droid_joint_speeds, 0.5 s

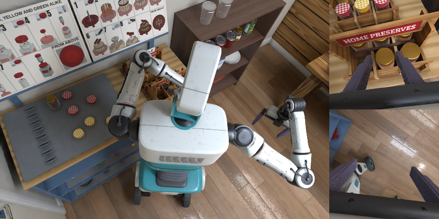R joints -60 56 83 132 -90 114 -140, 190 -484 1007, 0 0 -100, -50 -86 0, 128. L joints 102 -7 -112 103 70 -96 141, 440 3 956, 56 32 -76, 50 -86 0, 57. Torso joints 398. Base. Camera -311 116 2054, 48 -5 -88, 4 -100 8

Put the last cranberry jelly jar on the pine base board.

[0.00, 0.00, 0.00, 0.00, 0.00, 0.00, 0.00, 0.00, 0.02, 0.22, 0.15, 0.20, 0.14, 0.04, -0.05, 0.55, 0.000, 0.000, 0.000, 0.000]
